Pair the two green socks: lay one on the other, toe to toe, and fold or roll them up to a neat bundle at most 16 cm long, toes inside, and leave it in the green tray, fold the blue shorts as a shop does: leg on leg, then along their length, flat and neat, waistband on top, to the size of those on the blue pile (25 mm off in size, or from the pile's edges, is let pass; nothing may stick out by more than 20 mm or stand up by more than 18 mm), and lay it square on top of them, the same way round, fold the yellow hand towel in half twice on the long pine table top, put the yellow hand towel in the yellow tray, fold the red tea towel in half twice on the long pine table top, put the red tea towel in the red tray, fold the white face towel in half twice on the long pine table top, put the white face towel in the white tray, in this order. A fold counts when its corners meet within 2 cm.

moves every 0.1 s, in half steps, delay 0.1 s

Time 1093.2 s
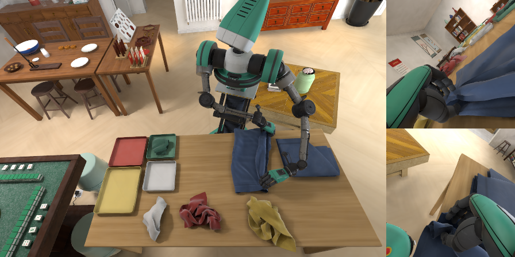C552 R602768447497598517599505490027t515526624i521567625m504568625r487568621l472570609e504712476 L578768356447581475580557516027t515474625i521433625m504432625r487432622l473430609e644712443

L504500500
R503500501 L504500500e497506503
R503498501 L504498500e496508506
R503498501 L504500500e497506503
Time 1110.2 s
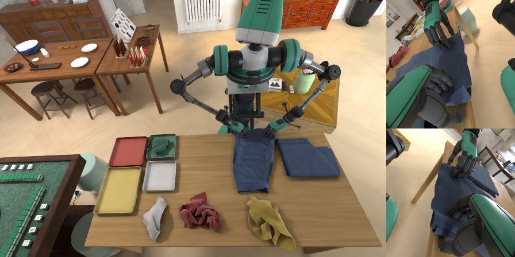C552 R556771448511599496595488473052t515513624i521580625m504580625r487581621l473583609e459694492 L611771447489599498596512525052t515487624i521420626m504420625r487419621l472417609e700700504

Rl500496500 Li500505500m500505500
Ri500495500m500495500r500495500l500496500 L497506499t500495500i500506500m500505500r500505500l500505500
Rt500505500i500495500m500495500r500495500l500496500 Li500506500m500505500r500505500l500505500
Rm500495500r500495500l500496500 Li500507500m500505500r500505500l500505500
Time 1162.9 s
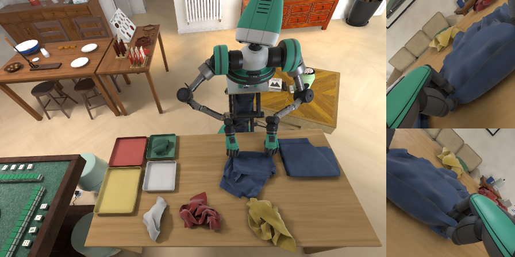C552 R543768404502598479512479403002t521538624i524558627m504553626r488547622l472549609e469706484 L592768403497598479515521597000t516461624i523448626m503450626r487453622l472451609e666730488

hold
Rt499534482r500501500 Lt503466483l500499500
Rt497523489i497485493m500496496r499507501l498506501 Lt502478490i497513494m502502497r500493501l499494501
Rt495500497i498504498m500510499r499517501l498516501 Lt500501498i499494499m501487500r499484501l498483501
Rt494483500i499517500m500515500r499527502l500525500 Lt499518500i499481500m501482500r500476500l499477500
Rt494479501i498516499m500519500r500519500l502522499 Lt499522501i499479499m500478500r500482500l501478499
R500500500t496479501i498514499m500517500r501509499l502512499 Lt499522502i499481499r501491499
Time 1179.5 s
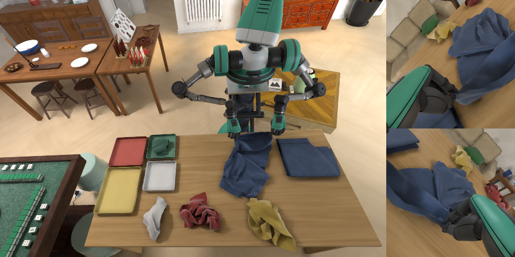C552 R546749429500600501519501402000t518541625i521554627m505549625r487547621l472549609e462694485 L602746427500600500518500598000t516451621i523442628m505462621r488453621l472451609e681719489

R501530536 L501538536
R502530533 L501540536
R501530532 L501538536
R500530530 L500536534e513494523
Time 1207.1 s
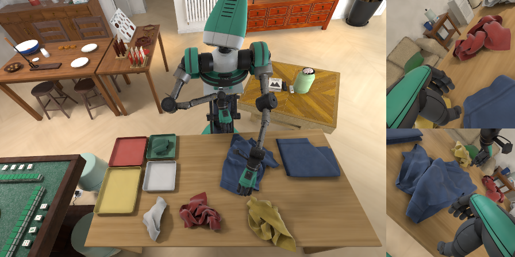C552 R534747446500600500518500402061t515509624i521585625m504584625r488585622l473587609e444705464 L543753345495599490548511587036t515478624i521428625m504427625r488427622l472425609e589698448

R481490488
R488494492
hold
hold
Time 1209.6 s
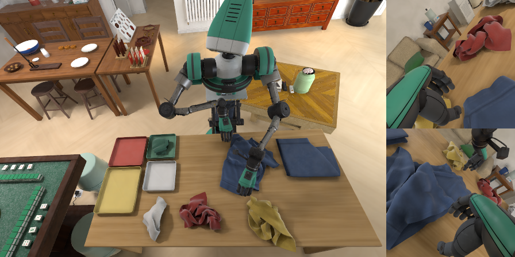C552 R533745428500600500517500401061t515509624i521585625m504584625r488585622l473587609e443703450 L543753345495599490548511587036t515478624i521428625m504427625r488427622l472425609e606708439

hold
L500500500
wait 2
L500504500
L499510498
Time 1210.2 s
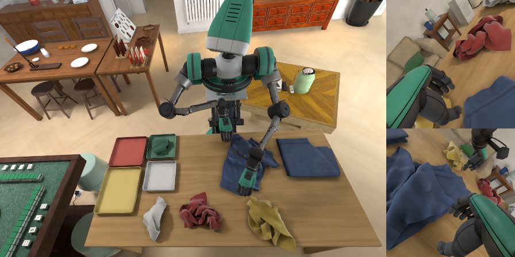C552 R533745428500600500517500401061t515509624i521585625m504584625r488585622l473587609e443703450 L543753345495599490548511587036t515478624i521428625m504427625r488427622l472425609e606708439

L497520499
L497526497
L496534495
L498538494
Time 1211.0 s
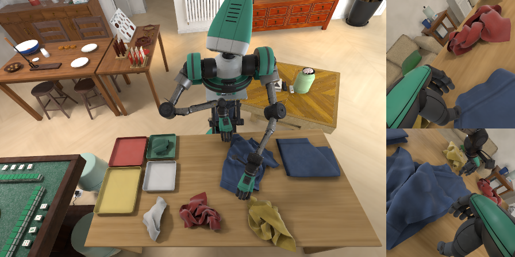C552 R533745428500600500517500401061t515509624i521585625m504584625r488585622l473587609e443703450 L542765343495599491548510587036t515478624i521428625m504427625r488427622l472425609e601710439

L500522500
L500520500
L500516500
L500512500
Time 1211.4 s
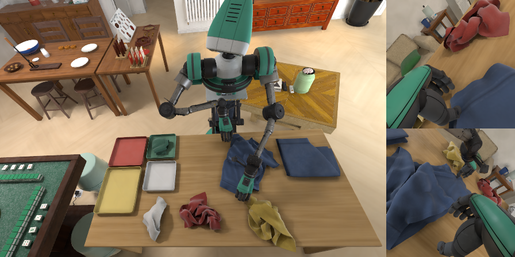C552 R533745428500600500517500401061t515509624i521585625m504584625r488585622l473587609e443703450 L542770343495599491548511587036t515478624i521428625m504427625r488427622l472425609e599711440

L498506501501500502500t500501500
L500508500
hold
Lt501500501
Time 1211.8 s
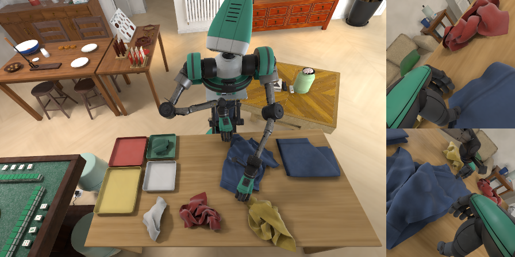C552 R533745428500600500517500401061t515509624i521585625m504584625r488585622l473587609e443703450 L542771343494599491548511587036t514479624i521428625m504427625r488427622l472425609e598711440

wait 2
Lt501496500i500504500m500504500r500505500l500504500
Lt501495500
Lt501494500i500504500m500504500r500505500l500504500
Li500504500m500504500r500505500l500505500
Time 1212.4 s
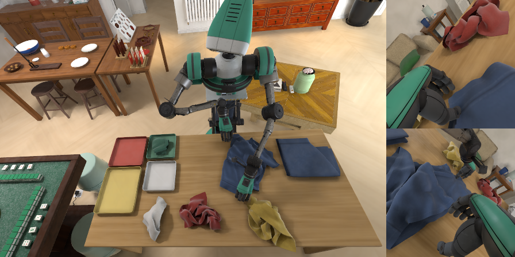C552 R533745428500600500517500401061t515509624i521585625m504584625r488585622l473587609e443703450 L542771343495599491548510587032t514478624i521431625m504430625r488431622l472428609e598711440

Lt501495500i500504500m500504500r500505500l500505500
Lt500495500i500504500m500504500r500506500l500505500
Lt500494500i500504500m500504500r500506500l500505500
Li500504500m500504500r500506500l500506500
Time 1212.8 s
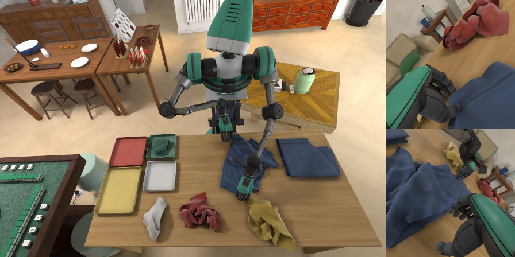C552 R533745428500600500517500401061t515509624i521585625m504584625r488585622l473587609e443703450 L542771343495599491548510587024t515474625i521435625m504435625r488436622l472433609e598711440

Lt501494499i500505500m500504500r500506500l500506500
L503508501t501493499i500505500m500504500r500506500l500506500
Li500505500m500505500r500506500l500506500
Li500505500m500505500r500506500l500506500
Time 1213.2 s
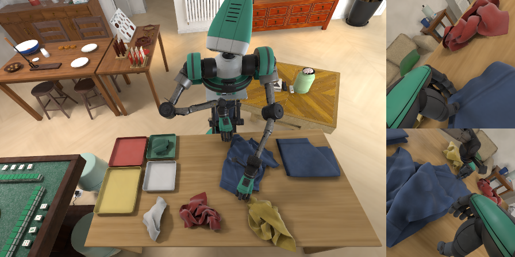C552 R533745428500600500517500401061t515509624i521585625m504584625r488585622l473587609e443703450 L542771343495599491548511587015t515470624i521440625m504439625r488444622l472440609e599711440

L503506501t500495500i500506500m500505500r500506500l500506500
Lt500499500i500506500m500505500r500506499l501506500
Li500508499m500506500l501505500
L503506503i500510498m500506500
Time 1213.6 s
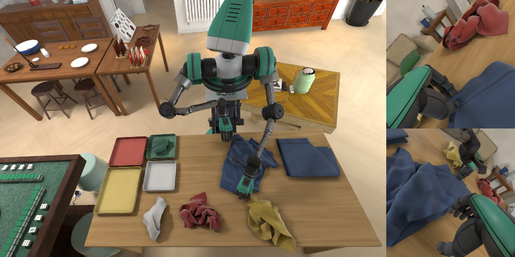C552 R533745428500600500517500401061t515509624i521585625m504584625r488585622l473587609e443703450 L542771343494599491548511587010t515468625i521443627m504444626r488451622l472448610e599711440

Lm501507499
Li500507498m501507499
Lt502483495i499510496m501505497
Lt503470489i498515493m500508495
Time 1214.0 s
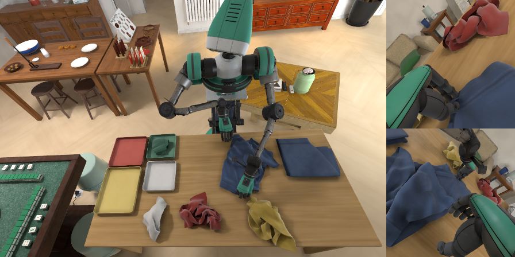C552 R533745428500600500517500401061t515509624i521585625m504584625r488585622l473587609e443703450 L542771344494599491548511587005t514469625i522449626m504449626r488453621l473451610e599711440

Lt505462483i497519491m501510494
hold
hold
L501504502t505466483i497520490m499510495
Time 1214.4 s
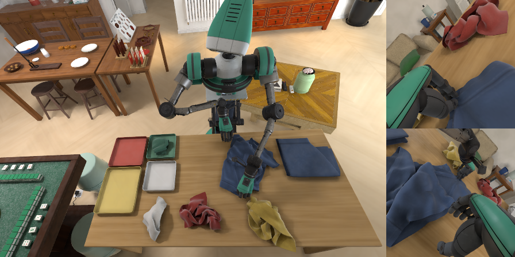C552 R533745428500600500517500401061t515509624i521585625m504584625r488585622l473587609e443703450 L542771344494599491548511587000t514463624i521451625m506451625r488453621l473451610e599712440

Li497521490
Lt505465483
L502504499m502511494
hold
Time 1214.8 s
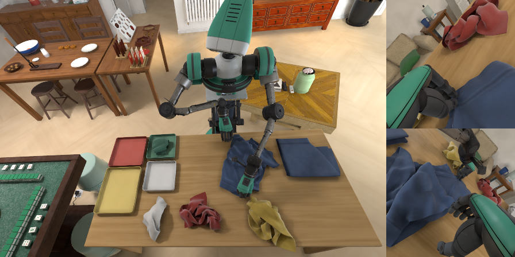C552 R533745428500600500517500401061t515509624i521585625m504584625r488585622l473587609e443703450 L542771344494599491548511587000t514462624i521451625m503451625r488453621l473451610e600712440

Lm503510495
hold
hold
Lm500511494
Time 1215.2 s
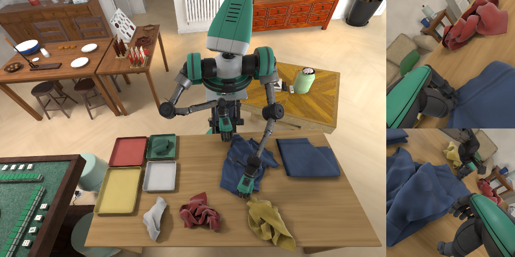C552 R533745428500600500517500401061t515509624i521585625m504584625r488585622l473587609e443703450 L542771344494599491548511587000t514462624i521451625m505451626r488453621l473451610e600712440

R499500498
R496500495 L503502501
R492498490 L503500501
R487498483498500501500 L504496500500498500500
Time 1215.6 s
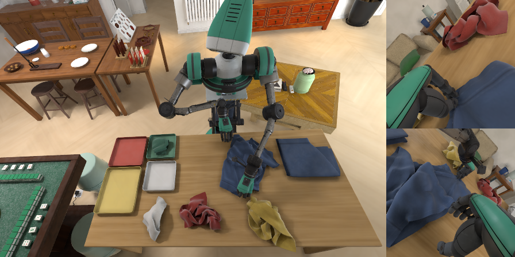C552 R533745427500600500517500401061t515509624i521585625m504584625r488585622l473587609e443703450 L542771344494599491548511587000t515462624i521451625m508451626r488453621l473451610e600712440

R483498477497500499500 L507490502498496501500
R479498472496498500500 L510484503498496501500
R475496469 L510482505498496501500
R473496467496500500500 L510482505498496501500
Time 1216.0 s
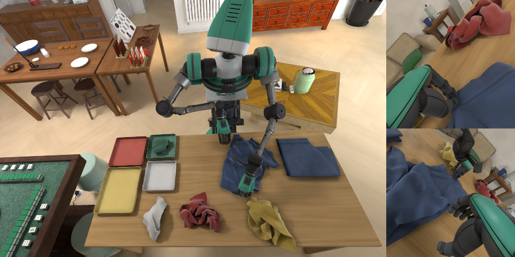C552 R529744422500600498518498402061t515509624i521585625m504584625r488585622l473587609e439701452 L544769344494599490546512588000t515462624i521451625m508451626r488453621l473451610e602712441

R473498467 L510484503500496500500
R473500467497498499500 L508482504500496500500
R473498467496498500500 L510482503498496501500
R473496467 L510482503498496501500
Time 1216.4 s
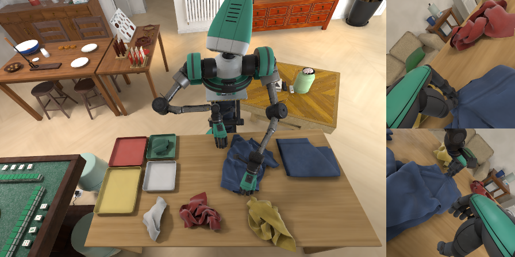C552 R523744415501600496518496402061t515509624i521585625m504584625r488585622l473587609e434698455 L546765345494599489543512590000t515462624i521451625m508451626r488453621l473451610e605713442

R475496469496500500500 L507482502500496500500
R474498469 L508484504500496500500
R474498471497498499500 L508484504498496501500
R478498474497498499500e486482507 L508486504498496501500
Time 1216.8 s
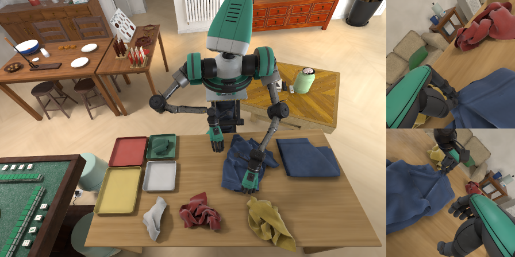C552 R517743408501600493519493402061t515509624i521585625m504584625r488585622l473587609e430695458 L548762346494599488540513591000t515462624i521451625m508451626r488453621l473451610e608713443

R483498478496500500500 L505488502
R490500485 L504494500
R493498492 L504496499
hold
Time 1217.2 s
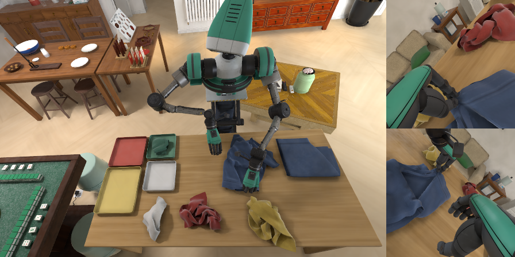C552 R514743404501600491519491402061t515509624i521585625m504584625r488585622l473587609e427693460 L549760346494599487539514591000t515462624i521451625m508451626r488453621l473451610e610714443

R500500500 L500498500500498500500
hold
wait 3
R501500497 L503500501
R501500491 L507500502
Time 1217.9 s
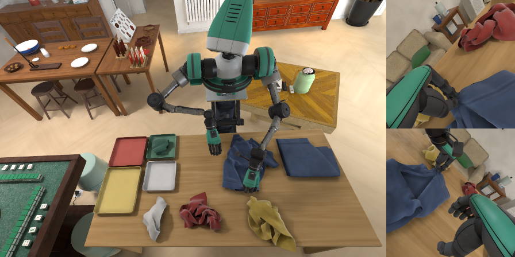C552 R514743404501600491519491402061t515509624i521585625m504584625r488585622l473587609e427693460 L549760346494599487538514591000t515462624i521451625m508451626r488453621l473451610e610714443

R501500480498502501500 L514500503500496500500e511496502
R503500473497504499500 L518500504500494500500
R504502464497506499500 L523502504500494500500
R504504460496506500500 L527506505500494500500
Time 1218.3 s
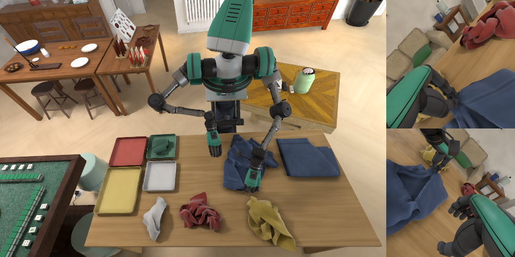C552 R514743400502600490518490402061t515509624i521585625m504584625r488585622l473587609e429693459 L551760346495599487536514592000t515462624i521451625m508451626r488453621l473451610e612713444

R504502458496506500500 L529504502500494500500
R506502459496506500500 L527504503500494500500
R504504460496508500500 L525506504500494500500
R503504463497508499500 L523506504500494500500
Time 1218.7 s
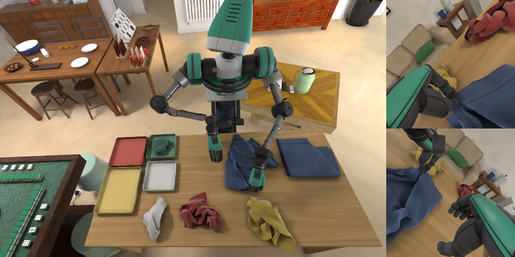C552 R515744391501599488513488402061t515509624i521585625m504584625r488585622l473587609e432695455 L557761347495599487532514594000t515462624i521451625m508451626r488453621l473451610e615714446

R504504464498506501500 L520506503500494500500
R504504466498506501500 L518506504500494500500
R503506469498506501500 L516508503500496500500
R501506470497506499500 L516508503500496500500
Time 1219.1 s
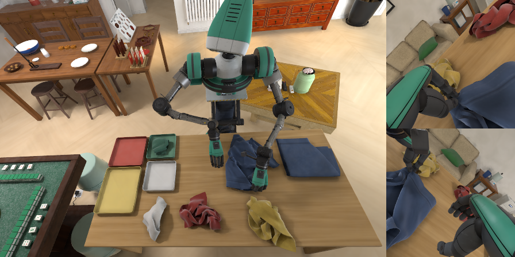C552 R516745383501599487508487401061t515509624i521585625m504584625r488585622l473587609e436696452 L561762348496599486528514595000t515462624i521451625m508451626r488453621l473451610e618715448

R503504469499506498500e514498486 L514508503502496499500
R504506471500506500500 L512508504502496499500
R503506473 L511510502502496499500
R504508475500504500500 L511510502502496499500
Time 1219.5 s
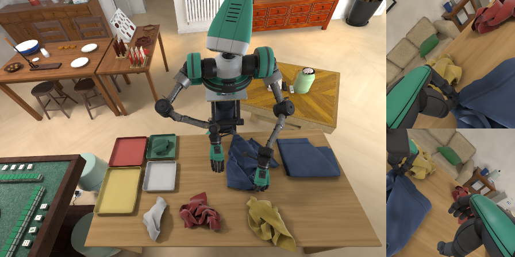C552 R517747376500599486504486401061t515509624i521585625m504584625r488585622l473587609e440696449 L564764348496599487525513596000t515462624i521451625m508451626r488453621l473451610e619716449

R504506475500506500500 L511512500502496499500
R502508478500506500500 L509512501
R502506482498504501500 L505512502502498499500
R501504487498504501500 L505510502
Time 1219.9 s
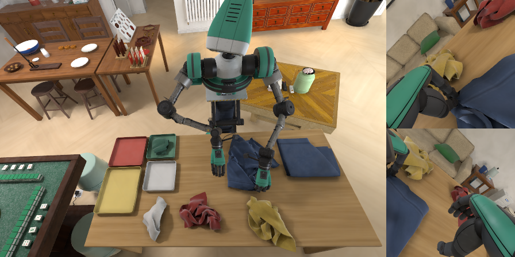C552 R517749371500599487500487401061t515509624i521585625m504584625r488585622l473587609e443698446 L566767348497599488523512597000t515462624i521451625m508451626r488453621l473451610e619716450

R501502491 L503508501502498499500
R500502494
hold
L500500500
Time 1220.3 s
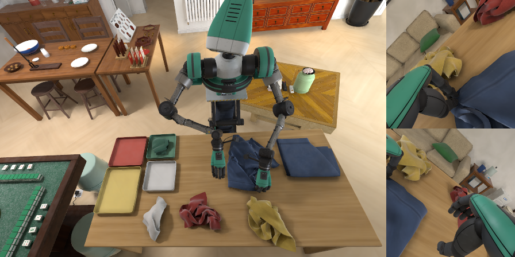C552 R517749369499599486499486401061t515509624i521585625m504584625r488585622l473587609e445698446 L567769349497599489522511597000t515462624i521451625m508451626r488453621l473451610e618717450

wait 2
Lt504470485i498517491m497510494r500497501l499498500
Lt502487495i499498500m497498498r499488502l498490501
Lt501509500i500485501m497483499r499476502l498477501
Lt501517501i500484500m499479500r500482500l500477500
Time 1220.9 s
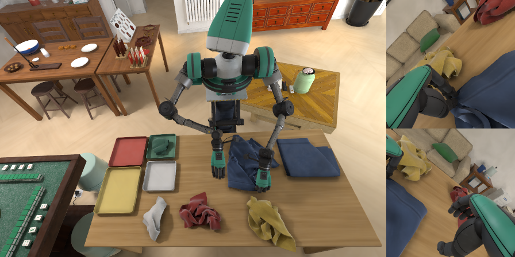C552 R517749369499599486499486401061t515509624i521585625m504584625r488585622l473587609e445698446 L567769349497599489522511597000t514461624i521449626m505449626r487450622l472448610e618717450

Lt501522501i500479498m499480499
Lt500517501i500487499m499490500r501493499
Lt500511500i500494500r500495499l501498499
Lt500502500
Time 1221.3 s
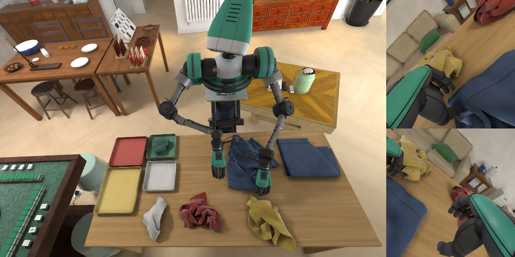C552 R517750369499599486499486401061t515509624i521585625m504584625r488585622l473587609e445698446 L567769349497599489522511597037t516479624i521428625m504427625r487431622l472426610e618717450

Lt500497500
hold
hold
hold
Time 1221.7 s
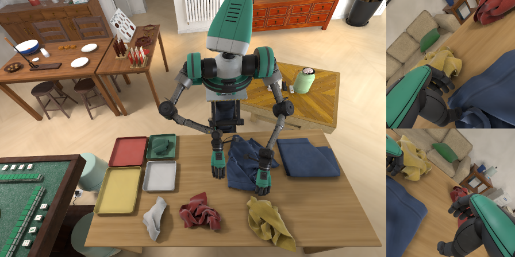C552 R517749369499599486499486401061t515509624i521585625m504584625r488585622l473587609e445698446 L567769349497599489522511597038t516480624i521428626m504427625r487427621l472425609e618717450

R502500499t500507500i500495500m500495500r500495500l500495500 L500498500
R505502496m500490500r500490500 L503494501500502500500
R510504492502500499500i500495500m500495500r500495500l500495500 L503488501
R514506491t500505500i500495500m500495500r500495500l500495500 L503484501500502500500
R519506487i500495500m500498500r500497500l500495500 L503480501
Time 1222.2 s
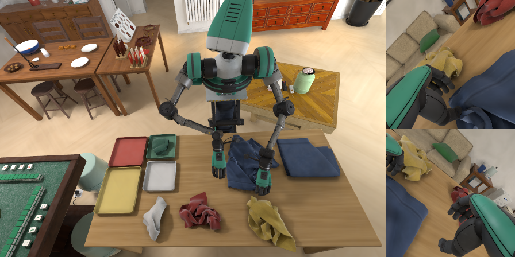C552 R518750368499599487499487401049t515515624i521580625m504577625r488578622l473582609e446698445 L567767349497599489522511597037t516479624i521428626m504427625r487427621l472425609e619716450

R522508483t500503500i500495500 L503476503500502500500
R523508483502500499500t500503500i500498500 L501474504500504500500
R522508483t501512498i500494499m500497499 L503474503
R521508482502500499500t500501500i501500500m500500501 L503474503500504500500
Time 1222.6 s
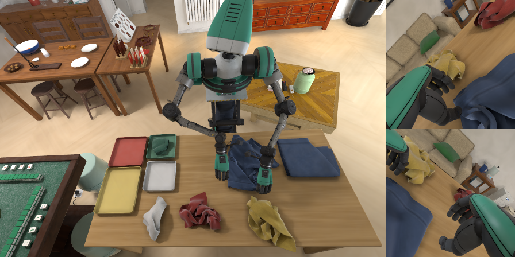C552 R523752365500599488499488401042t515518624i521575625m504575625r488575622l473577609e451699442 L568763349497599489524511596037t516479624i521428626m504427625r487427621l472425609e621715450

R522510483t500508499i500495500m500497500 L503476503
R518508485t499495501i500502501m500501501e523496487 L501478504
R513506489501500502500 L501482502500502500500
R510502492i500503500 L501486502
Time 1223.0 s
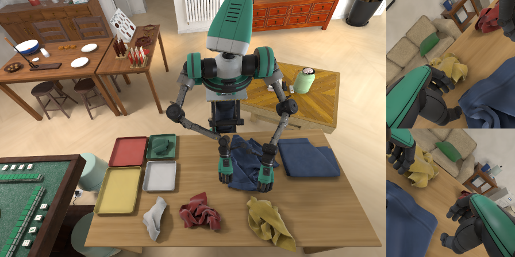C552 R527754361500599489499489401032t515525623i521571625m504573625r488575622l473577609e457700440 L569758350497599489526511596037t516479624i521428626m504427625r487427621l472425609e623714450

R507502495 L503492501
L500496500
L500498500
hold
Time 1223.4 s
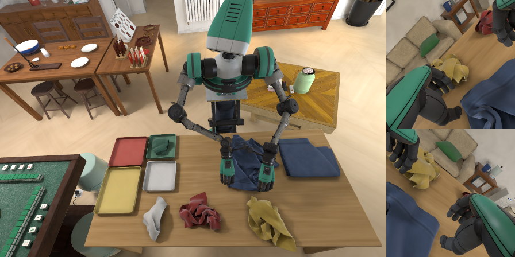C552 R529755360499599489499489401039t515520624i521574625m504574626r488575622l473577609e459699439 L569756350497599489527511596037t516479624i521428626m504427625r487427621l472425609e623714449

hold
hold
R502502499502496499500t500497500i500502500m500502500r500502500l500502500 L498504501502504499500i500501500r500501500l500501500
R503506497504492499500 L496508501504508499500t500495500i500503500m500501500
R507512495504484500500 L494512500504516499500t499499500i500501500
